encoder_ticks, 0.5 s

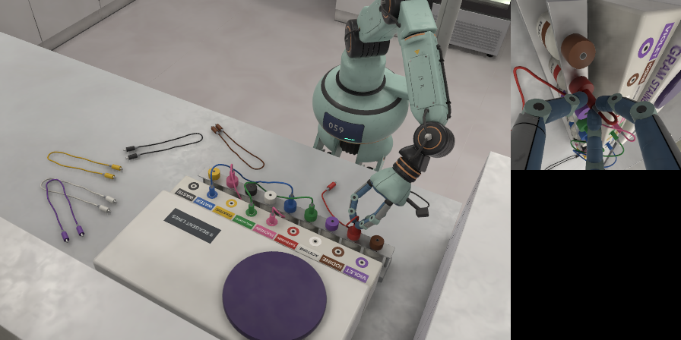R joints -35 37 84 -55 52 103, 597 236 134, 54 -36 -76, 63 -43 64, 10, tips 0 -20 147, 8 4 144, -10 3 144. Torso joints 298. Base. Camera 1360 392 1027, -62 -35 -70, -50 86 1
1652,2465,3007,1417,2635,3223,10,0,-20,147,8,4,144,-10,3,144,298,0,0,2048

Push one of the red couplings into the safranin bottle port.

1651,2461,3005,1423,2640,3216,0,0,-20,147,-1,0,139,-2,-1,140,298,0,0,2048
